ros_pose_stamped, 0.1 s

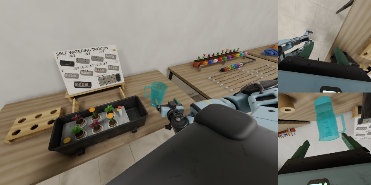R 406 -402 976, 86 -44 -24, 45 89 0, 108. L 325 342 1063, 0 0 -100, 100 -2 0, 69. Base. Head -32 41. Camera 128 -44 1415, 64 -39 -66, -52 -85 0
right_pose: {position: {x: 0.4062, y: -0.4022, z: 0.9762}, orientation: {x: 0.182, y: 0.767, z: -0.144, w: 0.598}}
right_gripper: {position: 0.1076}
left_pose: {position: {x: 0.3253, y: 0.3422, z: 1.0626}, orientation: {x: -0.713, y: -0.701, z: -0.002, w: 0.001}}
left_gripper: {position: 0.0695}
base: {forward: 0.0000, left: 0.0000, turn_left: 0.000}
head: {pan: -0.551, tilt: 0.721}

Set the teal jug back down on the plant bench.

right_pose: {position: {x: 0.3908, y: -0.3986, z: 0.9852}, orientation: {x: 0.182, y: 0.767, z: -0.144, w: 0.598}}
left_pose: {position: {x: 0.3253, y: 0.3423, z: 1.0626}, orientation: {x: -0.713, y: -0.701, z: -0.002, w: 0.001}}
